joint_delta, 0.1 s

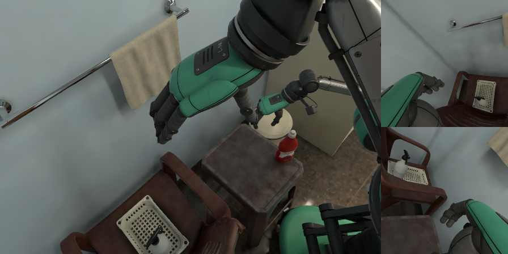R joints -39 28 53 140 67 -64 -13, 330 -399 806, 11 4 -99, 99 12 11, 52, tips 15 13 124, 24 80 125, 6 81 125, -10 40 66, -22 39 60. L joints 151 -8 -78 31 -92 107 -140, 512 -44 1328, -3 -1 -100, -100 0 3, 96, tips 15 12 123, 21 -106 124, 4 -106 125, -13 -107 122, -28 -104 102. Torso joints 171. Camera 495 170 1611, 12 -57 -81, -99 -4 -12

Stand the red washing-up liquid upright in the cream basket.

R435412571494610497332501t500500500i500500500r500500499l500500500 L500500500500500500500500
